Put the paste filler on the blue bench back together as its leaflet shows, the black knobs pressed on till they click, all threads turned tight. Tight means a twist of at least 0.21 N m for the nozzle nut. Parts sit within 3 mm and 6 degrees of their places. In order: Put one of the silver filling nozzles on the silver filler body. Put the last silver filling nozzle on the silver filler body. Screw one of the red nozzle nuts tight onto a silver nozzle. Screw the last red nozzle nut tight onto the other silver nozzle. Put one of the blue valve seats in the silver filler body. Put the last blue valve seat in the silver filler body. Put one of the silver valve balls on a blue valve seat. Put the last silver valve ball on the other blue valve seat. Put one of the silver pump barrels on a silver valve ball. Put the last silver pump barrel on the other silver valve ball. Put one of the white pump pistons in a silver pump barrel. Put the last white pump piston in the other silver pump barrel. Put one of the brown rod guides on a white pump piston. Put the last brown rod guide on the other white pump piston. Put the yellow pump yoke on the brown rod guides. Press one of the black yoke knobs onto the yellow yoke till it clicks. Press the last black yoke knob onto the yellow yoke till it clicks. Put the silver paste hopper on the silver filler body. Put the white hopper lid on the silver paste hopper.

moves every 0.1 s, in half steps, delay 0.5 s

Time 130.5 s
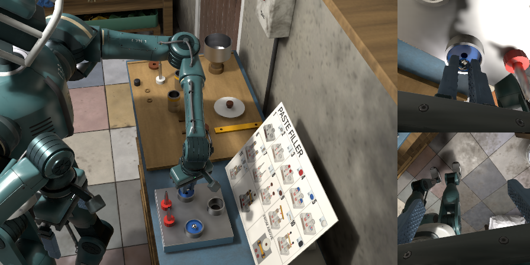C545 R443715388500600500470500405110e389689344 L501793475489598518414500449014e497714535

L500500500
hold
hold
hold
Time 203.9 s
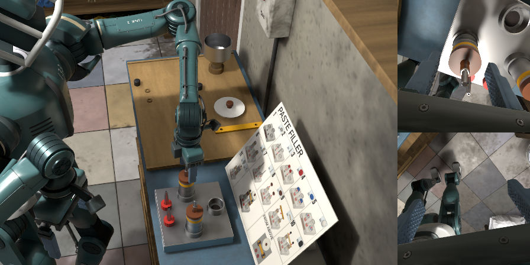C545 R443715388500600500470500405110e389689344 L503773478500600500535500406060e495694549

L547524589500506500500
L541524591502506499500
L538522593502504499500
L536522595500504500500e475508540
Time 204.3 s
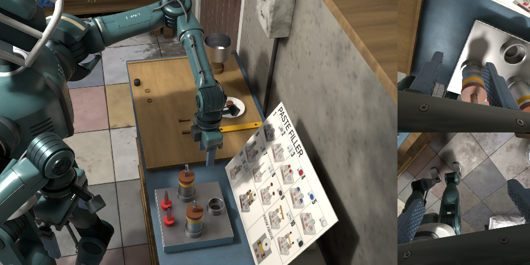C545 R443715388500600500470500405110e389689344 L518774493499600499532500405045e491695560

L534522594500504500500
L534520594500504500500
L530522597500504500500
L530522597502506499500
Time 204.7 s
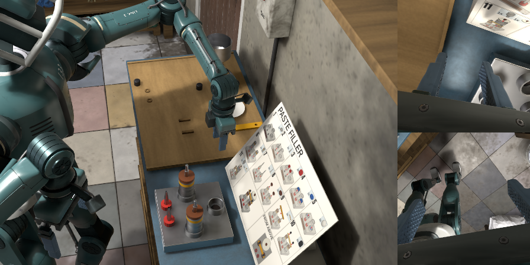C545 R443715388500600500470500405110e389689344 L527779513499600500528500404044e486699571

L531524594
L529524588500504500500e490510510
L521526566e496508505
L513526542502502499500
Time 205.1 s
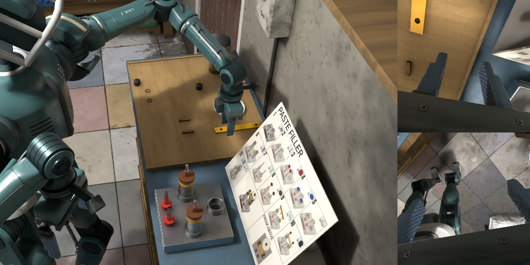C545 R443715388500600500470500405110e389689344 L535783533499600499525499403044e480702578

L507518520
hold
hold
hold
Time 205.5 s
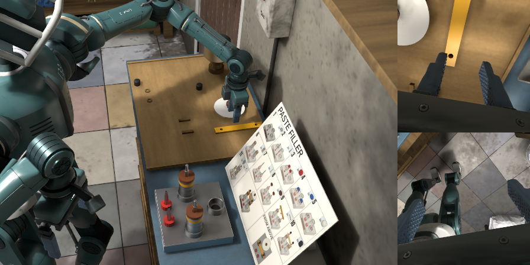C545 R443715388500600500470500405110e389689344 L540789551499600499522499402044e478704581

L500516497
L500534497
L499552498
L500558500
L499552498
